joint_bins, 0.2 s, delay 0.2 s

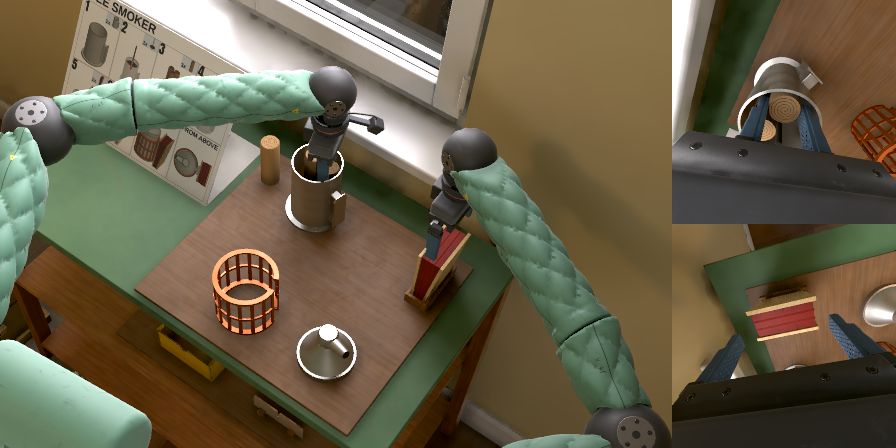R joints 106 56 -95 102 -80 95 -28, 776 -344 984, 0 0 -100, -96 27 0, 109. L joints 98 15 -93 78 -82 91 -26, 872 -79 932, 0 0 -100, -100 -4 0, 38. Torso joints 511. Camera -221 -411 2320, 57 16 -81, 33 -94 5

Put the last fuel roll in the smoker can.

128 128 128 128 128 128 128 253 128 128 128 128 128 128 128 123 128
